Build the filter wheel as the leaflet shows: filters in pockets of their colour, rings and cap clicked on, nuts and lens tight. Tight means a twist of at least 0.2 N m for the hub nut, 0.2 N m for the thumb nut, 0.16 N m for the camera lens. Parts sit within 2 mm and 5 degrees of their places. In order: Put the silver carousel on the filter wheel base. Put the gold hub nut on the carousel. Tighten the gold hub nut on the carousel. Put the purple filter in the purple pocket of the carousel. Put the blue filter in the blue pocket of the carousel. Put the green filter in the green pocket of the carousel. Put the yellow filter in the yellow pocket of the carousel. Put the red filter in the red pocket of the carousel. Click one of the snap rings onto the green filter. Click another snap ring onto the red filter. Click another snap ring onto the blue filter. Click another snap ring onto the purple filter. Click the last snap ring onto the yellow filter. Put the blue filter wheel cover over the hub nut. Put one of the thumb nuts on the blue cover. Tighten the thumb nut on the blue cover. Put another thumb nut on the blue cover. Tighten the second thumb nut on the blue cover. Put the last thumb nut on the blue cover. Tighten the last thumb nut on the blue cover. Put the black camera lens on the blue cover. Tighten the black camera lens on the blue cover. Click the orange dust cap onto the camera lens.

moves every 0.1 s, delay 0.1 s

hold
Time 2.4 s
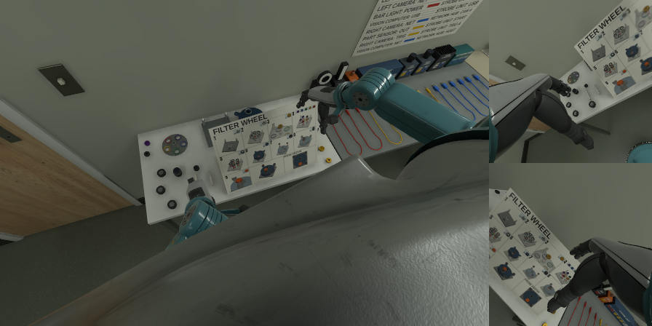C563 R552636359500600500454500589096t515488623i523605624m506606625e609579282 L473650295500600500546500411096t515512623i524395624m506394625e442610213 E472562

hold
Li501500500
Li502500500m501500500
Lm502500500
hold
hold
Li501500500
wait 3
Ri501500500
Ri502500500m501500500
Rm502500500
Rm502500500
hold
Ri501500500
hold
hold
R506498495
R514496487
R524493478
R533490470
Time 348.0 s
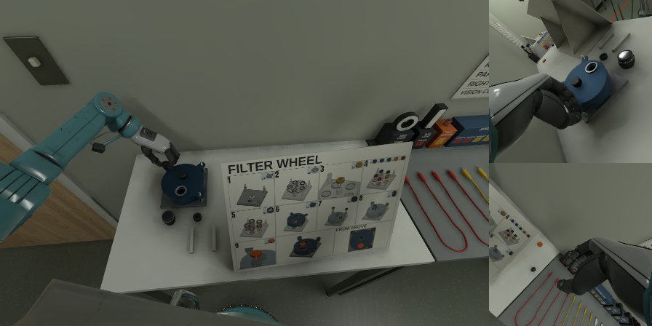C552 R626570312500600500480500598034t515522625i524572625m506571625e626567235 L438638356501600500401501514017t516469624i524437625m506437625e403580293 E510552

hold
Lt499493498i500504499m500504499
hold
L500499500500499501500t500497499i500502499m500502499
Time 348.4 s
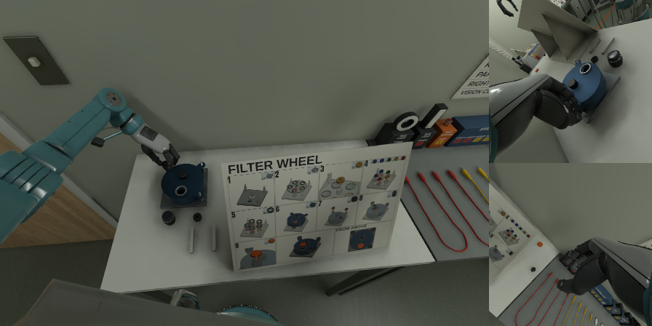C552 R627570312500600500479500598034t515522625i524572625m506571625e626567235 L438638356501600500403501523017t515469624i524437625m506437625e407578297 E510552

L500499500500497501500t501500500i499500500m500500499
L500499500500491500500t500501500i499499500m500499500
L500499500500484500500t500501500i500498500m500498500
L499500499500471500500t500502500i500497500m500498500
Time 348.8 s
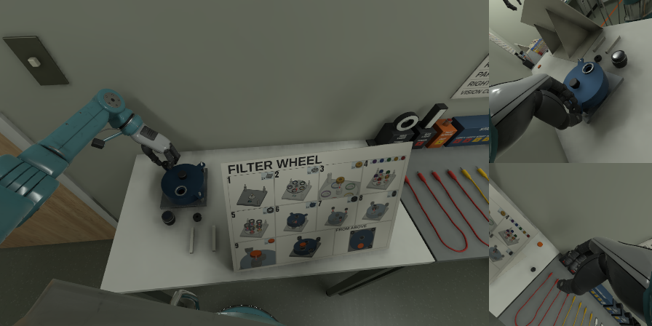C552 R626570312500600500479500598034t515522625i524572625m506571625e626567235 L438638356500600500401500513020t515471624i524436625m506436625e406578295 E510552

L499501499500456500500m500497500
L499501499501449500500i500498500m500498500
L500500499501450500500i500499500
L501500500501452500500t500501500m500499500
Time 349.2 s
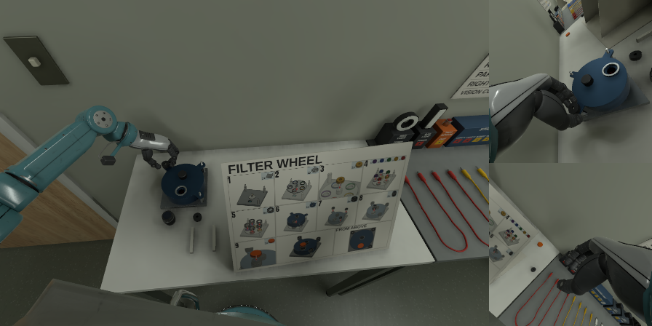C552 R627570312500600500479500598034t515522625i524572625m506571625e626567235 L437638356499600500412499452025t515473624i524433625m506433625e394582282 E510552

L502500500500453499500i500501500e495511477
L501500500500453499500t500501500i500501500
L501500500501451500500t500501500i500500501
L501500500501447500500i500499500
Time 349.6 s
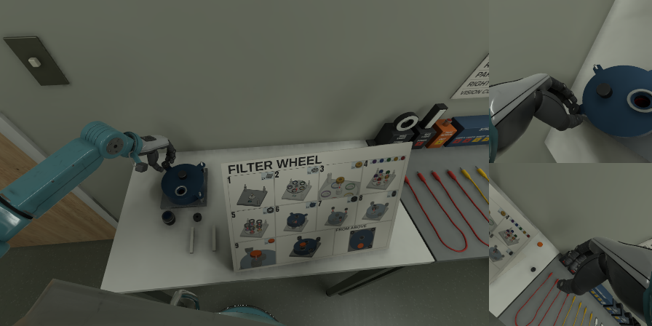C552 R627570312500600500479500598034t515522625i524572625m506571625e626567235 L438638356500600499463499407026t515473624i524433625m506432625e391587272 E510552

L500500500500444500500
L500501500500444501500
L500500501500444501500
L501501500499444501500
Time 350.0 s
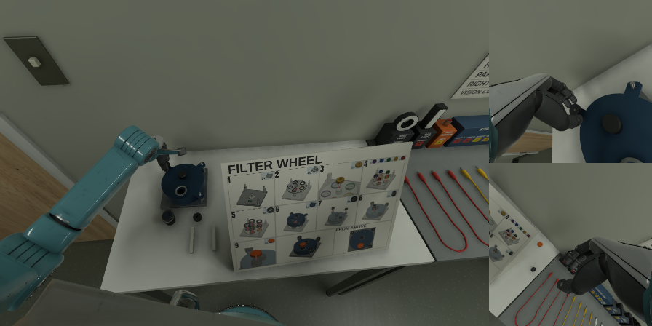C552 R626570312500600500479500598034t515522625i524572625m506571625e626567235 L438638356501600500541500409027t515474624i524432625m506432625e406599271 E510552

L501501499499444501500
L502500499499447501500
L503500499499465501500
hold
